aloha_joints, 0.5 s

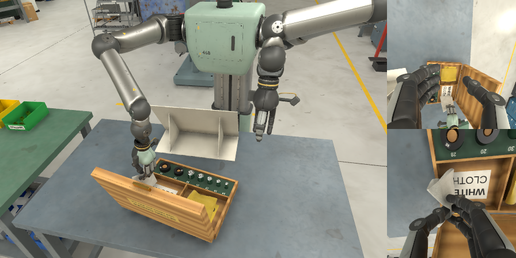R joints 97 23 -126 90 -60 0 70, 559 -188 132, 6 -11 -99, 6 99 -10, 0, tips 0 -11 144, 23 -1 145, 0 6 148, -23 -4 144. L joints 133 52 -119 129 -75 10 -15, 475 248 387, 25 0 -97, 97 0 25, 44, tips 0 31 145, 23 -30 146, 0 -30 146, -23 -30 147. Torso joints 908. Base. Camera 1157 325 919, -72 -33 -61, -37 93 -7
[2.326, 0.903, -2.081, 2.257, -1.301, 0.170, -0.270, 0.35, 0.000, 0.031, 0.145, 0.023, -0.030, 0.146, 0.000, -0.030, 0.146, -0.023, -0.030, 0.147, 1.689, 0.407, -2.207, 1.573, -1.055, 0.004, 1.215, 0.00, 0.000, -0.011, 0.144, 0.023, -0.001, 0.145, 0.000, 0.006, 0.148, -0.023, -0.004, 0.144, 0.908, 0.000, 0.000, 0.000]

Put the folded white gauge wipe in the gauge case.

[2.324, 0.904, -2.082, 2.258, -1.300, 0.168, -0.270, 0.35, 0.000, 0.031, 0.145, 0.023, -0.030, 0.146, 0.000, -0.030, 0.146, -0.023, -0.030, 0.147, 1.631, 0.251, -2.230, 1.459, -1.096, -0.002, 1.278, 0.00, 0.000, -0.004, 0.141, 0.023, -0.001, 0.145, 0.000, -0.001, 0.145, -0.023, -0.004, 0.145, 0.909, 0.000, 0.000, 0.000]
